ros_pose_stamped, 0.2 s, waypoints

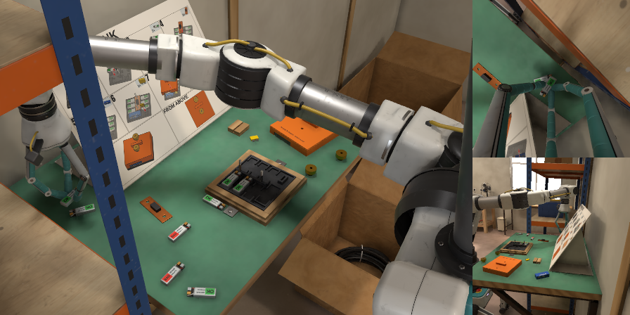R 735 41 900, 3 -2 -100, 99 11 2, 10, tips 0 -20 200, 5 4 198, -6 4 197. Camera 94 429 1582, 40 -63 -66, -85 -53 -1
pose: {position: {x: 0.7353, y: 0.0407, z: 0.9000}, orientation: {x: 0.666, y: 0.745, z: 0.002, w: 0.017}}
gripper: {position: 0.0098}
thumb: {thumb_x: 0.0000, thumb_y: -0.0204, thumb_z: 0.1995}
index: {index_x: 0.0051, index_y: 0.0039, index_z: 0.1984}
middle: {middle_x: -0.0061, middle_y: 0.0038, middle_z: 0.1974}

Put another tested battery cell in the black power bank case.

pose: {position: {x: 0.7103, y: 0.0458, z: 0.9128}, orientation: {x: 0.667, y: 0.745, z: 0.000, w: 0.015}}
gripper: {position: 0.0000}
thumb: {thumb_x: 0.0000, thumb_y: -0.0068, thumb_z: 0.1955}
index: {index_x: 0.0011, index_y: -0.0067, index_z: 0.1954}
middle: {middle_x: -0.0048, middle_y: -0.0039, middle_z: 0.1954}
